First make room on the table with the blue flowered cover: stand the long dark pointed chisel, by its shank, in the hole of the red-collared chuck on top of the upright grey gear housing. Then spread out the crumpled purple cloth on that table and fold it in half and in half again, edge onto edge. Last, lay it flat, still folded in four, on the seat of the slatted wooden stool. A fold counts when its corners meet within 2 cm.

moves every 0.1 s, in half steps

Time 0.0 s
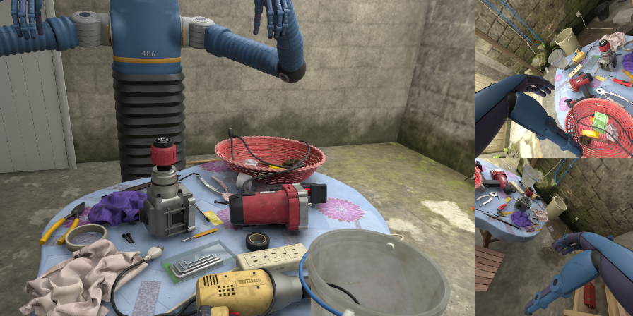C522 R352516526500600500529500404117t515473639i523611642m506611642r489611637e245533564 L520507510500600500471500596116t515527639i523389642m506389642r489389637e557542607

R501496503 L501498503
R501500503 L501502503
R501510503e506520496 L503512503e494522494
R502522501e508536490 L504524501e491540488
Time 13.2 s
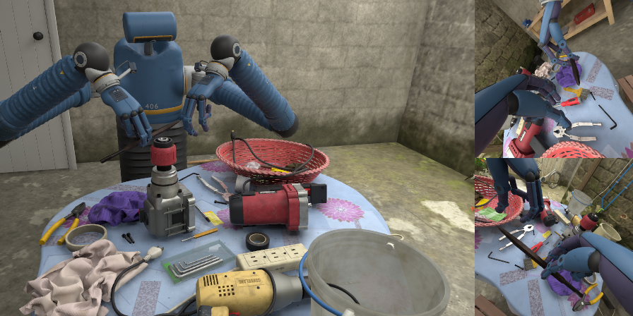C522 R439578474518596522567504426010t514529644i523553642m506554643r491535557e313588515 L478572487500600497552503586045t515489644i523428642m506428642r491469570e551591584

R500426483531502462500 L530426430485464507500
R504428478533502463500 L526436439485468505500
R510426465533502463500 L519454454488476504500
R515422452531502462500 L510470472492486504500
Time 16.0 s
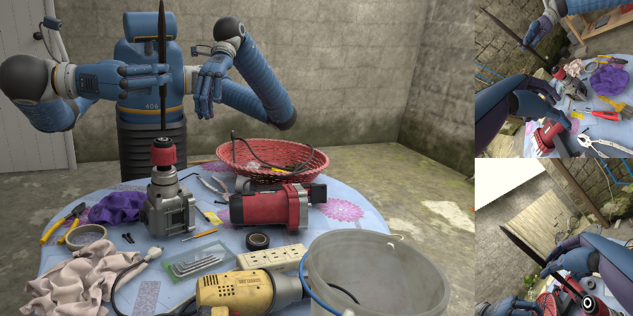C522 R465524423575500566566500425009t515529644i523553642m507553642r491535557e367571513 L484556469496599484523516596045t515489644i523429642m506428642r491469570e547583579

R496502505
R494506504499500497500
R492508504 L497496501
R492508505499500497500
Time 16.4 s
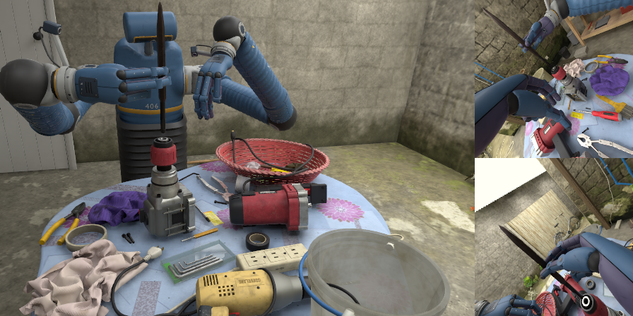C522 R464526424575500566566499425009t515529644i523553642m507553642r491535557e366573513 L484556469496599484523516596045t515489644i523429642m506428642r491469570e547583579

R494508506499500497500
R494506504t503531496m498486493 L497496503
R494502504499500497500
hold
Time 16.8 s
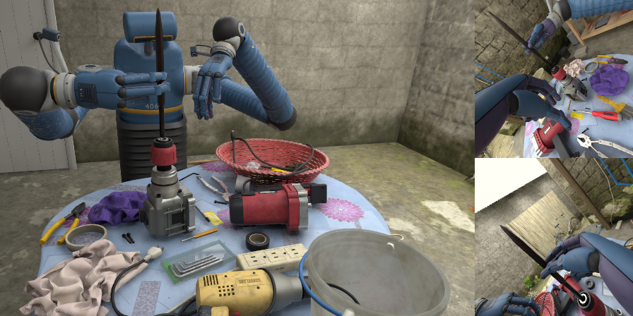C522 R463528424575499566566498425009t515529644i523553642m505553642r491535557e365577513 L484556469496599484523516596045t515489644i523429642m506428642r491469570e547583579

hold
hold
R499496504
R499498502
hold
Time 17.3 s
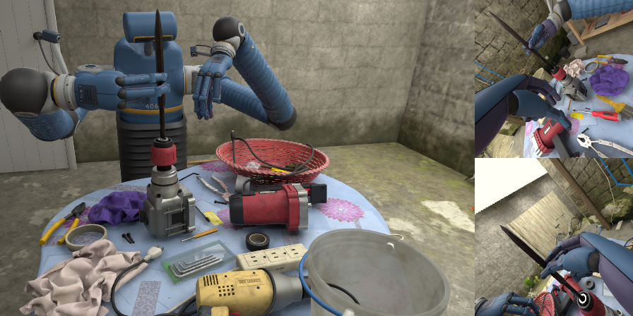C522 R463528424575499566566497425009t514529644i523553642m505553642r491535557e366577513 L484556469496599484523516596045t515489644i523429642m506428642r491469570e547583579

R499500502
R499504504
R497506503
R497506503
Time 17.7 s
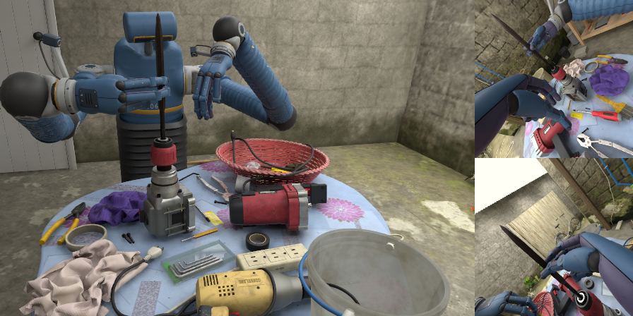C522 R464530424575499566566497425009t514529644i523553642m505553642r491535557e366578513 L484556469496599484523516596045t515489644i523429642m506428642r491469570e547583579

R497506503
R499506504
R497506503
R499506504e499496502
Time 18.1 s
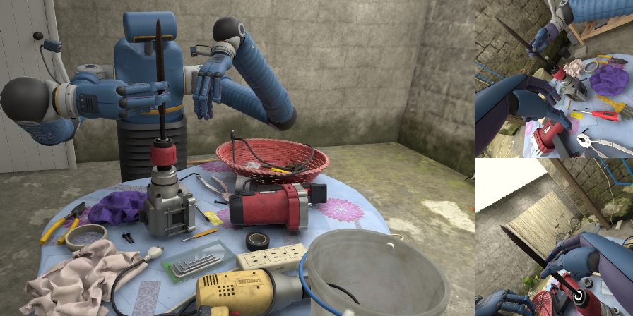C522 R464533424575499566566497425009t514529644i523553642m505553642r491535557e365579513 L484556469496599484523516596045t515489644i523429642m506428642r491469570e547583579

R497506503e500498500 Le497502501
R495504502
R499504504
R500506506
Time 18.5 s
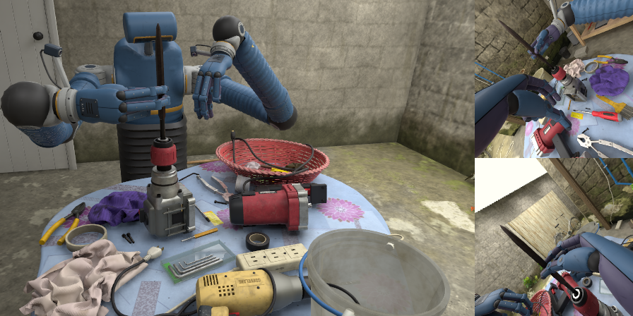C522 R464535424575499566566497425009t514529644i523553642m505553642r491535557e364581513 L484556469496599484523516596045t515489644i523429642m506428642r491469570e548582579

R499508504
R497508503
R499508504t502530496i497485493
R499496504
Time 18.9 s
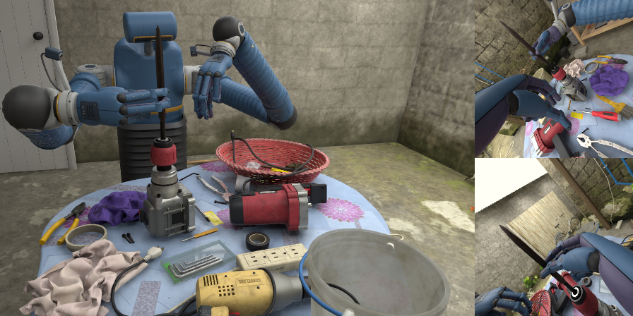C522 R463536424575499566566497425009t515529644i523554642m505553642r491535557e364582513 L484556469496599484523516596045t515489644i523429642m506428642r491469570e548582579

R499494502
hold
hold
hold
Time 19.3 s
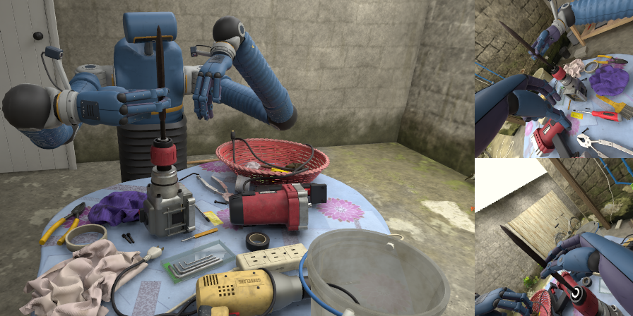C522 R464535424575499566566497425009t514529644i523554642m505553642r491535557e364582513 L484556469496599484523516596045t515489644i523429642m506428642r491469570e547582579

hold
hold
R499496502500498500500
R499496502500494500500
R499496502500494500500
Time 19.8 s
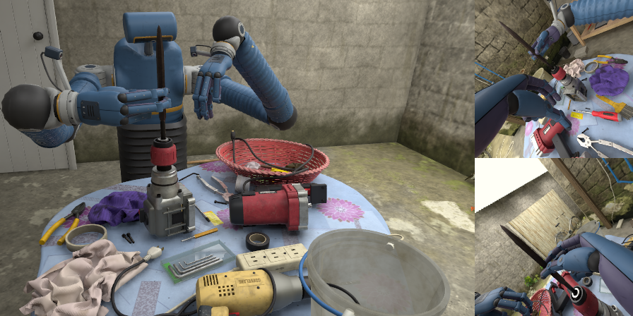C522 R464535424573499568568497427009t514529644i523554642m505553642r491535557e366579513 L484556469496599484523516596045t515489644i523429642m506428642r491469570e548582579

R497496503500494500500
R497494503500492500500
R499496504500492500500
R501494504500494500500
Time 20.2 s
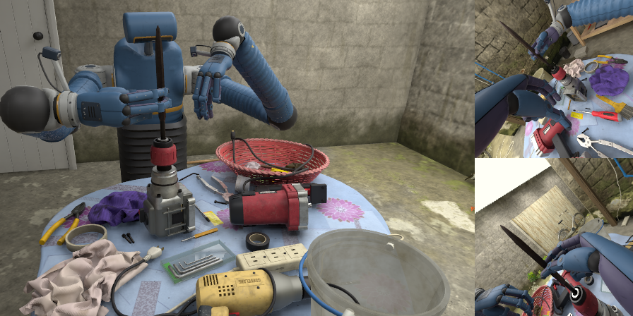C522 R464535423570498572572498430009t514529644i523554642m505553642r491535557e369573513 L484556469496599484523516596045t515489644i523429642m506428642r491469570e547582579

R496496505500494500500
R496496505500492500500
R496494511498494499500
hold
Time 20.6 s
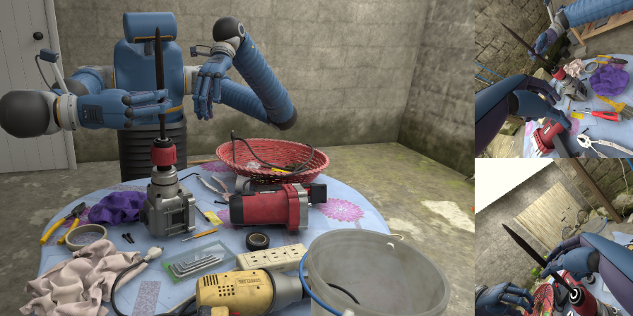C522 R464535423566498575575497434009t514529644i523554642m505553642r491535557e375559515 L484556469496599484523517596045t515489644i523429642m506428642r491469570e547582579

R493502512
L496498499
R495494513t501530496i498484493m501486493
L497496503
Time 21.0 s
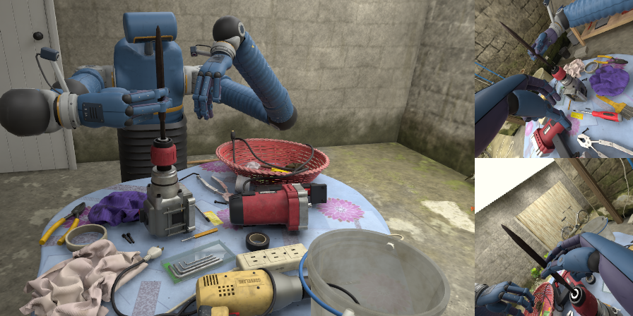C522 R464535423566499575575497434009t514529644i523553642m505553642r491535557e375560515 L484556469496599484523516596045t515489644i523429642m506428642r491469570e547582579

hold
hold
L499494502
R496498511
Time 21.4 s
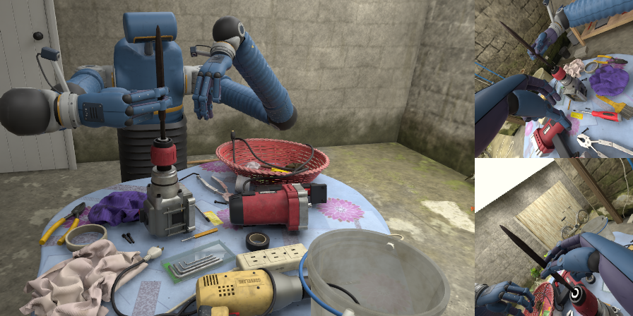C522 R464535423566499575575498434009t514529644i525553642m507553642r491535557e374561515 L484556469496599484523516596045t515489644i523429642m506428642r491469570e547582579

R496502511
R495506513
R494510511
R494496511
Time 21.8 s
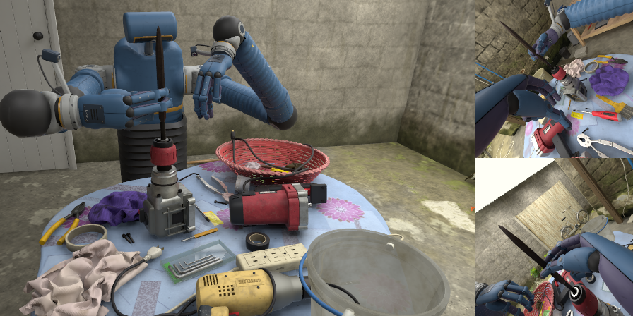C522 R464536424566499575575497434009t515529645i525553642m507553642r491535557e374564514 L484556469496599484523516596045t515489644i523429642m506428642r491469570e548582579

R497496509
hold
R495496509
hold
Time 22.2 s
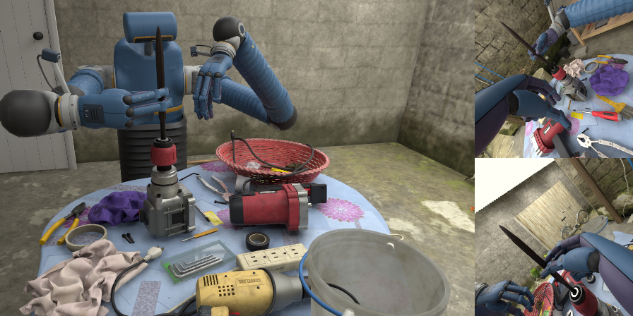C522 R464536423566499575575498434009t515529644i525553642m507553642r491535557e374563514 L484556469496599484523516596045t515489644i523429642m506428642r491469570e547582579

Rt502531496m499487493
hold
hold
hold
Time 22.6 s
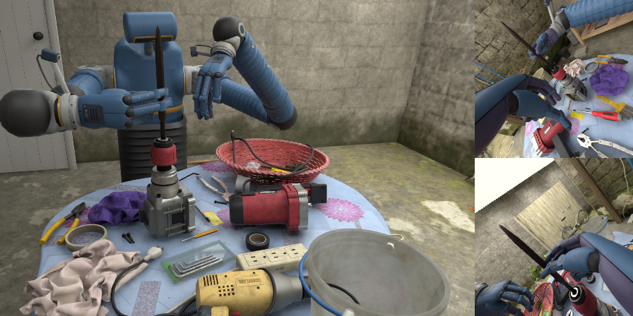C522 R464536423566499575575498434009t515529645i525553642m507553642r491535557e374563514 L484556469496599484523516596045t515489644i523429642m506428642r491469570e547582579

R496496511500498500500
R495496513
hold
hold
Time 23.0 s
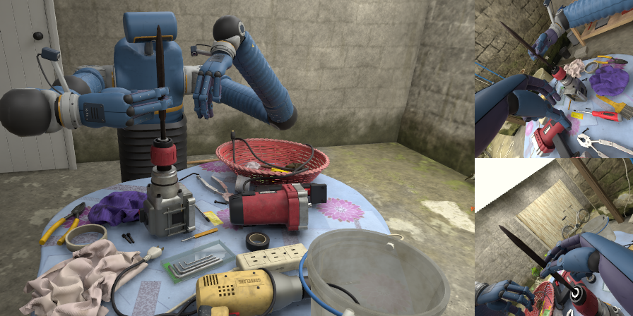C522 R464536423565499576576498435009t515529645i525553642m507553642r491535557e376557516 L484556469496599484523517596045t515489644i523429642m506428642r491469570e548582579

R493498512
R493498512
R495496515
R498496512500504500500
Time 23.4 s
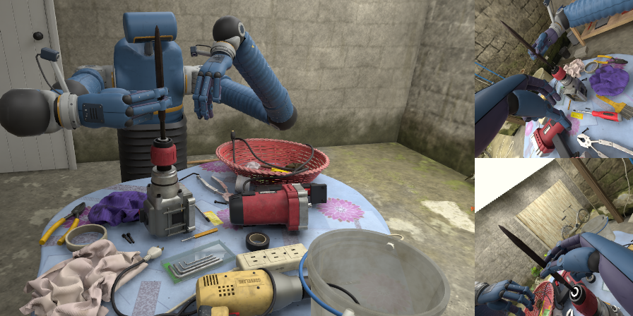C522 R463536423565499576576498435009t515529645i525553642m507553642r491535557e375561515 L484556469496599484523516596045t515489644i523429642m506428642r491469570e547582579

R495498507500506500500
R490496503501508498500
R492496505499512497500
R493496508499514497500
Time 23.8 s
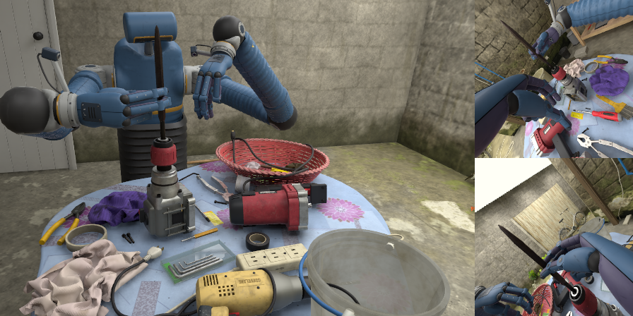C522 R463536424570499572572498430009t515529645i525553642m507553642r491535557e369574513 L484556469496599484523516596045t515489644i523429642m506428642r491469570e547582579

R494494506501514498500
R494494506501512498500
R496494505500510500500
R498492506500506500500
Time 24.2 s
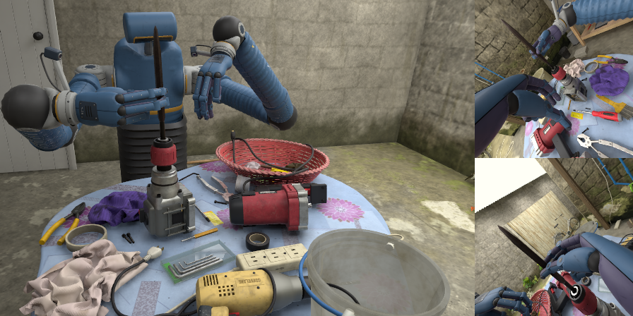C522 R463536424575499566566498425009t515529645i525553642m507553642r491535557e363584513 L484556469496599484523516596045t515489644i523429642m506428642r491469570e548582579

hold
R499496504
hold
Rt503530495i495484492
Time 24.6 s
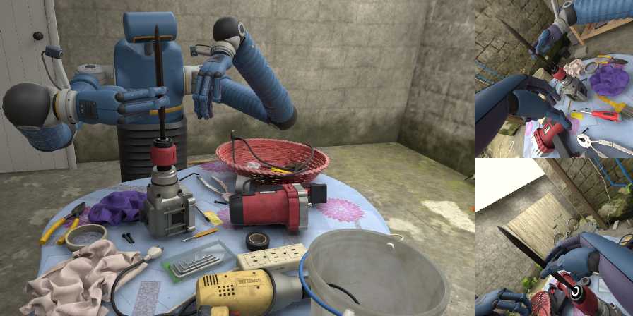C522 R463536424577499564564498423009t515529645i525553642m507553642r491535557e363585513 L484556469496599484523516596045t515489644i523429642m506428642r491469570e547582579

hold
hold
R499494502
R499492502
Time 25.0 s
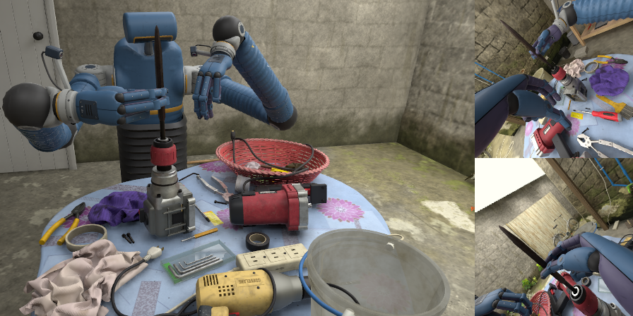C522 R463536424576499564564498424009t515529644i523553642m507553642r491535557e363585513 L484556469496599484523516596045t515489644i523429642m506428642r491469570e547582579

R499490502
hold
hold
R497494501
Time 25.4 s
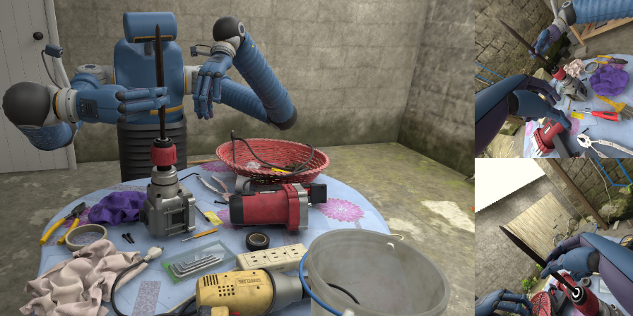C522 R463535424576499564564498424009t515529644i523553642m507553642r491535557e363584513 L484556469496599484523516596045t515489644i523429642m506428642r491469570e547582579

hold
hold
R496494505
R496494505499502502500
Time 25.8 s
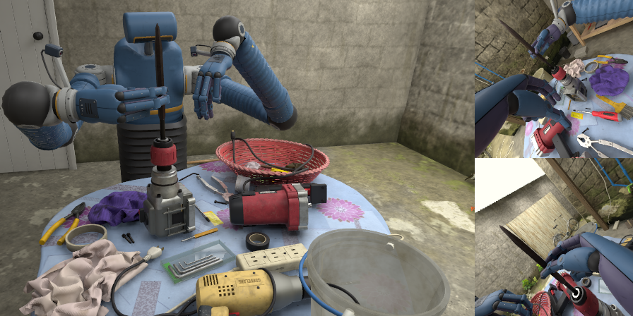C522 R463535424576499564564498424009t515529644i523553642m507553642r491535557e363584513 L484556469496599484523516596045t515489644i523429642m506428642r491469570e547582579

R497496503501502503500
R497496503501500503500
hold
hold
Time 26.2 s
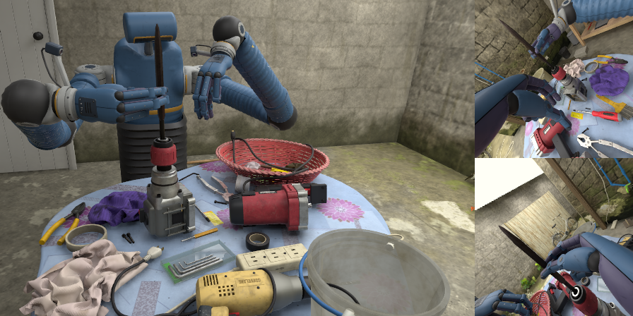C522 R463535424577500564564499423009t514529644i523553642m507553642r491535557e362584513 L484556469496599484523516596045t515489644i523429642m506428642r491469570e547582579

hold
Rt504530496i498485493m498486493
hold
R496494505
hold
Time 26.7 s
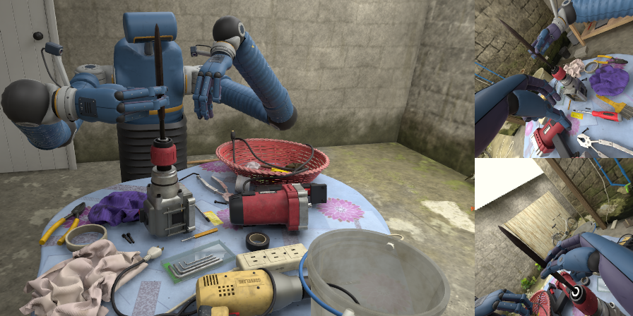C522 R463535424577500564564499423009t514529644i524553642m506553643r491535557e362584513 L484556469496599484523516596045t515489644i523429642m506428642r491469570e547582579

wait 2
R499496504
hold
R499500504
R499502504
R499504504
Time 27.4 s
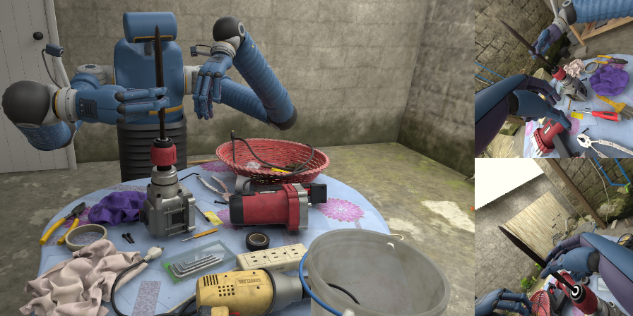C522 R463536424577500564564499423009t514529644i524553642m506553643r491535557e362585513 L484556469496599484523516596045t515489644i523429642m506428642r491469570e547582579

R497504503
R497504503
R497504501
R499504502
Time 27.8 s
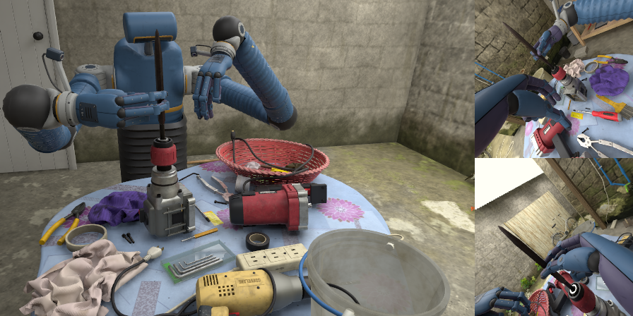C522 R463537424577500564564499423009t514529644i524553642m506553643r491535557e362586513 L484556469496599484523516596045t515489644i523429642m506428642r491469570e547582579

R499504504
R499504504
R497504503
R497504503t505530496m500486492
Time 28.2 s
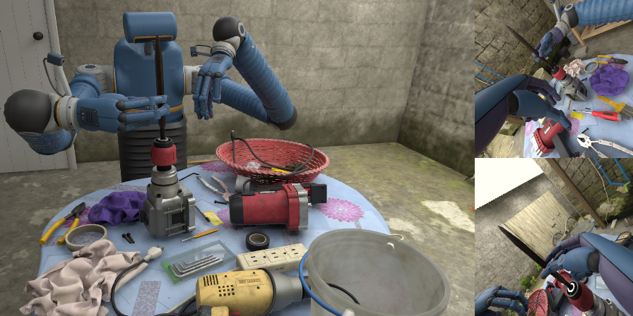C522 R463540424577500564564499423009t514529644i524553642m506553643r491535557e362587513 L484556469496599484523516596045t515489644i523429642m506428642r491469570e547582579

R497504503
R499504504
R499504504
R497504503
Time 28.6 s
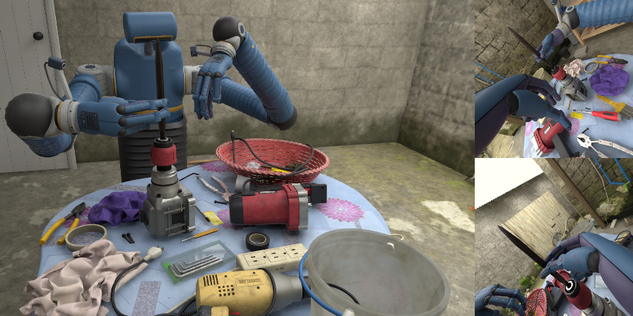C522 R463541424577500564564499423009t515529644i524553642m507553642r491535557e362589513 L484556469496599484523516596045t515489644i523429642m506428642r491469570e547582579

R497504501
R497504501
R499504504
hold
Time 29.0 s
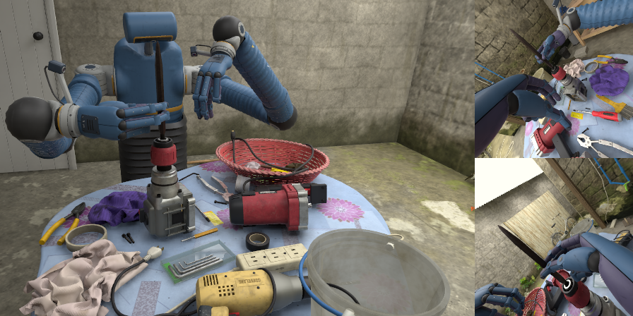C522 R463543424577500564564499423009t516529644i524553642m507553642r491535557e362590513 L484556469496599484523516596045t515489644i523429642m506428642r491469570e547582579

R497500503
R499496504
R499496502
hold
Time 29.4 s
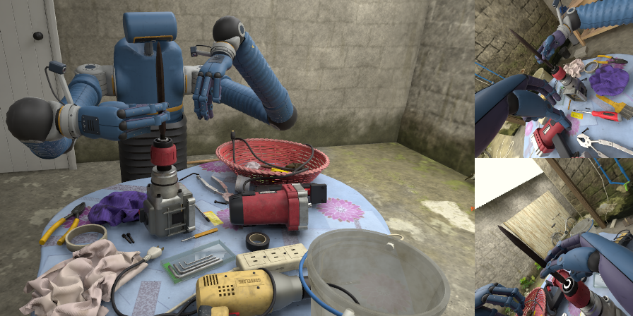C522 R463543424577500564564499423009t516529644i525553642m508553642r491535557e362590513 L484556469496599484523516596045t515489644i523429642m506428642r491469570e547582579

hold
R497496503
hold
R499496504
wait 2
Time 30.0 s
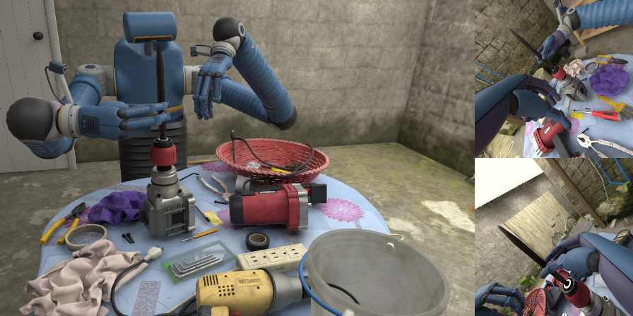C522 R463543424577500564564499423009t516529644i525553642m508554642r491535557e362590513 L484556469496599484523516596045t515489644i523429642m506428642r491469570e547582579

hold
Rt503524498i497487495m498488494
Rt501509500i499495498m499495498
Rt500499500i500501500m501500500
Rm501501500
Ri500501500
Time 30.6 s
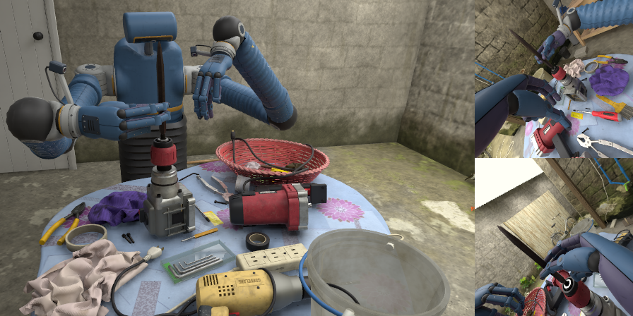C522 R463543424577500564564499423014t516527644i525556643m508556643r491535557e362590513 L484556469496599484523516596045t515489644i523429642m506428642r491469570e547582579

Rt500499500m500500499
Rt500498500i500502499m500502499
Rt500493500i499506499m499507499r500499503
Rt499489500i499509499m499510499r500498506
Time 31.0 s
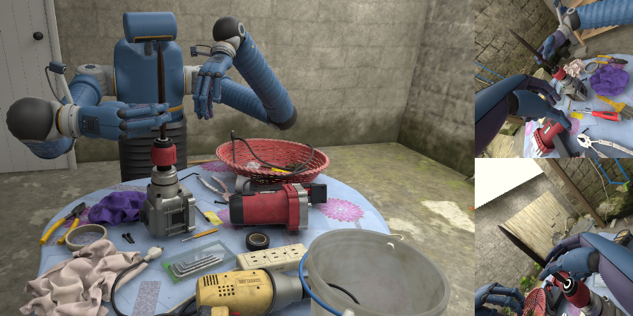C522 R463543424577500564564499423023t516523644i524560642m507561642r491535559e362590513 L484556469496599484523516596045t515489644i523429642m506428642r491469570e547582579

Rt499489500i499510500m499510500r500499508
Ri500507500m499507500r500499507
Rr500498506
Rm500501500r500498504
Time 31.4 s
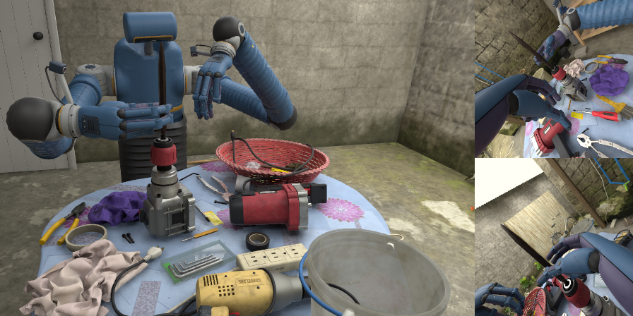C522 R463543424577500564564499423040t515514644i524569642m506569642r491533568e362590513 L484556469496599484523516596045t515489644i523429642m506428642r491469570e547582579

hold
hold
hold
hold
